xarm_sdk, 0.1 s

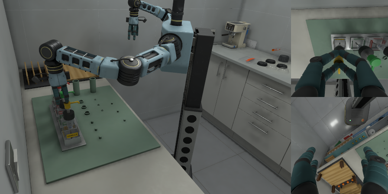R 340 -332 347, 0 0 -100, 0 100 0, 112, tips 19 -66 131, 19 66 131, -19 66 131, -19 -66 131. L 505 473 244, -6 -1 -100, 55 -83 -2, 0, tips 19 5 131, 19 -7 131, -19 -6 131, -19 6 131. Base. Camera 78 1253 736, 8 -87 -48, -99 -12 6
right.set_servo_cartesian([339.6, -331.7, 347.4, 180.0, -0.1, -180.0])
right.set_gripper_position(850)
right.move_thumb(18.6, -65.9, 131.2)
right.move_index(18.6, 65.7, 131.2)
right.move_middle(-18.6, 65.7, 131.2)
right.move_ring(-18.6, -65.7, 131.2)
left.set_servo_cartesian([505.4, 473.5, 243.7, -178.8, 3.3, 33.6])
left.set_gripper_position(0)
left.move_thumb(18.5, 5.1, 131.1)
left.move_index(18.6, -7.3, 131.0)
left.move_middle(-18.6, -6.2, 130.8)
left.move_ring(-18.6, 6.1, 130.6)
base.move(0.0, 0.0, 0.0)

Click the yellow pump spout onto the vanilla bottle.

right.set_servo_cartesian([339.4, -332.3, 347.3, 179.9, -0.1, -180.0])
left.set_servo_cartesian([504.9, 473.1, 235.5, -178.8, 3.2, 33.6])
left.set_gripper_position(3)
left.move_thumb(18.5, 1.3, 129.6)
left.move_index(18.6, -1.8, 128.5)
left.move_middle(-18.6, -2.1, 128.8)
left.move_ring(-18.6, 2.2, 128.7)
base.move(0.2, -0.2, 0.0)
